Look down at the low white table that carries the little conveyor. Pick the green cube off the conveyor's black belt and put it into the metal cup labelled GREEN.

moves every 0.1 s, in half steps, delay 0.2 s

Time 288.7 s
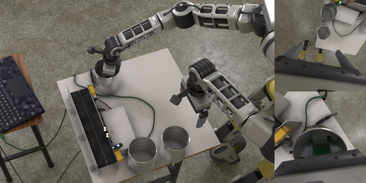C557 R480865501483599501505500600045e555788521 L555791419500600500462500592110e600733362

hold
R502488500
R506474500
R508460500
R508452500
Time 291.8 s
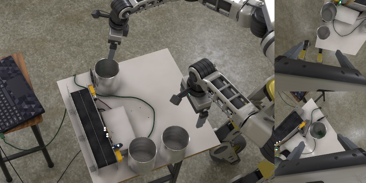C557 R487816504483598501504500600110e560769538 L555791419500600500462500592110e600733362

hold
hold
hold
hold
hold
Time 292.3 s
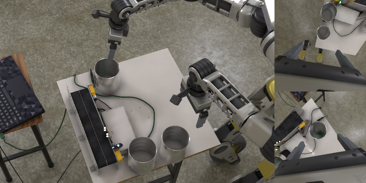C557 R487817504483598501504500600110e560769538 L555791419500600500462500592110e600733362

done
